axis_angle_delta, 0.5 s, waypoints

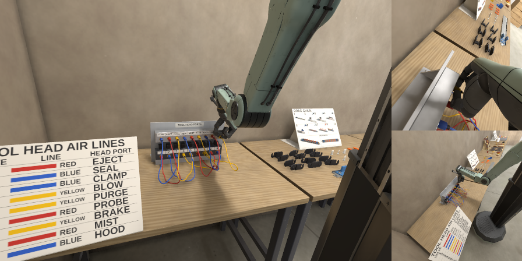R 376 -494 143, 32 16 -93, -71 -61 -35, 1, tips 21 42 128, 25 70 131, 8 54 76, -13 51 67. Base. Camera 103 386 491, 41 -85 -32, -89 -45 6

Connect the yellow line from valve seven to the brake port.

position: -0.4 0.1 0.6; rotation: -0.55 0.63 -0.54 0.6; gripper: 1.3; thumb: 0.1 -0.9 0.0; index: -0.1 0.9 -0.1; middle: 0.0 -0.2 0.9; ring: 0.0 -0.1 0.6
base: 0.0 0.0 0.0
